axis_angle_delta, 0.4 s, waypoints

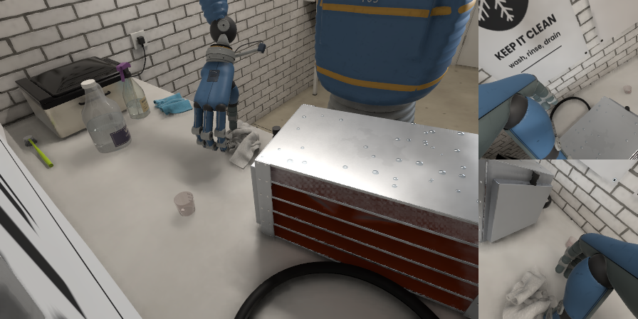R 636 -186 80, 0 0 -100, 91 42 0, 90, tips 26 16 198, 37 132 200, 7 132 200, -22 133 194. L 598 322 546, 0 0 -100, -100 0 0, 154, tips 26 17 196, 37 -167 198, 7 -168 200, -22 -169 194. Camera 1143 450 595, -52 -60 -61, -70 71 -11

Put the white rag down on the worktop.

right position: 0.0 0.1 7.6; rotation: -0.70 0.71 0.10 0.1; gripper: 8.9; thumb: 0.0 0.1 0.0; index: 0.0 0.1 0.0; middle: 0.0 0.0 0.0; ring: 0.0 0.0 0.0
left position: 0.0 0.0 0.0; rotation: 0.35 -0.92 0.17 0.1; thumb: 0.0 0.0 0.0; ring: 0.0 0.0 0.0
